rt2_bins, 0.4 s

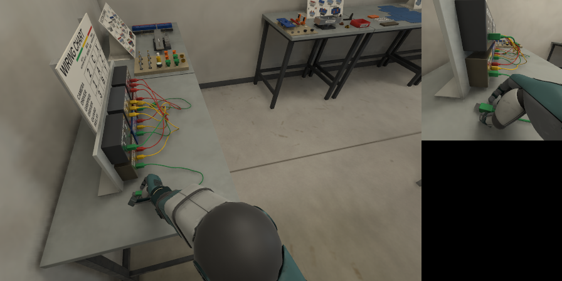R -11 662 20, -51 40 -76, 61 79 0, 16, tips 15 25 124, 16 69 125, 7 44 74. Base. Head 53 49. Camera -13 235 698, 40 52 -75, 79 -61 0

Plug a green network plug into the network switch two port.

0 127 128 126 128 128 128 211 128 128 128 128 128 128 128 128 128 128 128 128 128 128
